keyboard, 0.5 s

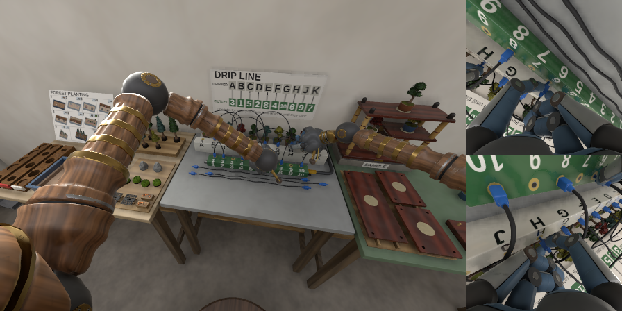R 314 603 725, -45 69 57, -38 -72 57, 0, tips 0 33 125, 15 2 176, 0 -27 67, -13 4 176. L 145 635 648, 11 69 72, -16 73 -67, 0, tips 0 -33 125, 13 0 175, 0 27 67, -15 -1 176. Base. Camera 700, 0 68 73, 100 0 0

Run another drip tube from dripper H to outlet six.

R> d2 f1 s1 k1 j1 L> f1 j1
